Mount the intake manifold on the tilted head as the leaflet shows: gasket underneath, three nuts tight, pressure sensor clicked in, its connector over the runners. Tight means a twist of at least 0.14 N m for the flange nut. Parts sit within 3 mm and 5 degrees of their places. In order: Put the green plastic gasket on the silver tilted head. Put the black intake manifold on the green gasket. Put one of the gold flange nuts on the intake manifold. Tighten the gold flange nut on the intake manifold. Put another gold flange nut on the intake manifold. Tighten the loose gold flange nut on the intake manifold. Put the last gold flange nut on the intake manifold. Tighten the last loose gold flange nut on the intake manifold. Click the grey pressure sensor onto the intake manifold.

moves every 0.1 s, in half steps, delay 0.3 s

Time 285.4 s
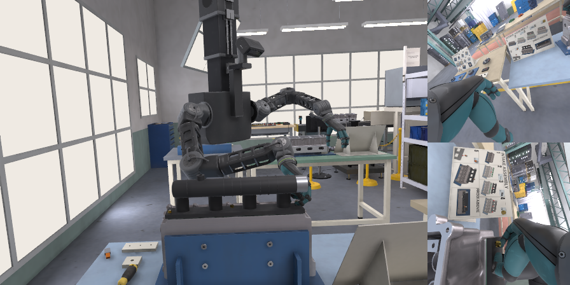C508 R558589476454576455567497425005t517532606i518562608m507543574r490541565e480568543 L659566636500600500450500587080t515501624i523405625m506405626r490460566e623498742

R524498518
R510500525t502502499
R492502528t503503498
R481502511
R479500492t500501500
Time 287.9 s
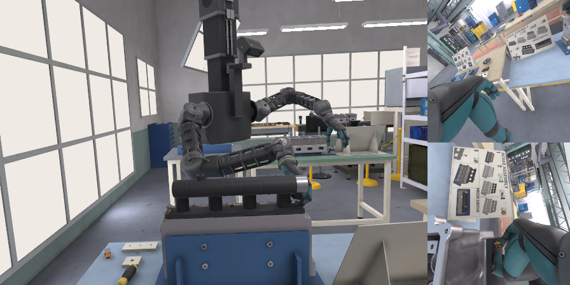C508 R559589476454577455567497425005t518532606i518562608m507543574r490541566e480567542 L659566636500600500450500587080t515501624i523405625m506405626r490460566e623498742

hold
R507500493
R512500489
R517496496
R517496506t500500501
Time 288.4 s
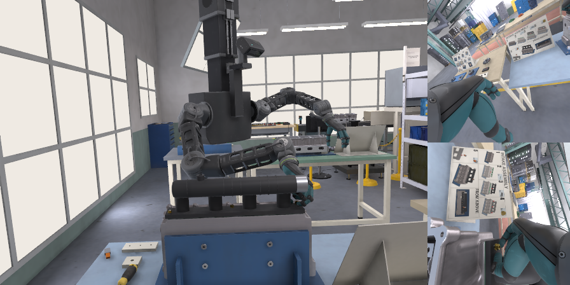C508 R559589475454577455567497425005t518532606i518562608m507543574r490541566e480567542 L659566636500600500450500587080t515501624i523405625m506405626r490460566e623498742

R522498514r500500501
R523500520t501502500
R509500527t502503498
R491502530
R478502512
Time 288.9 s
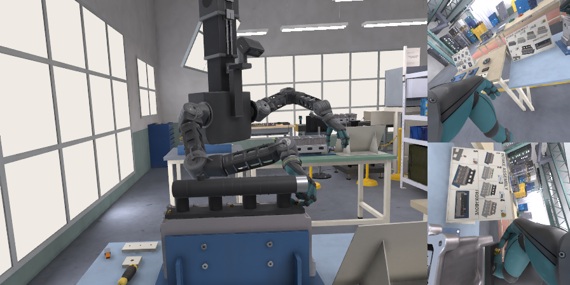C508 R562589476453576455566497425007t516530608i518561608m507543574r490541566e483567543 L659566636500600500450500587080t515501624i523405625m506405626r490460566e624498742

R478500490t501500500
R475500479t500499500
R470500476
R484500469
R513500473
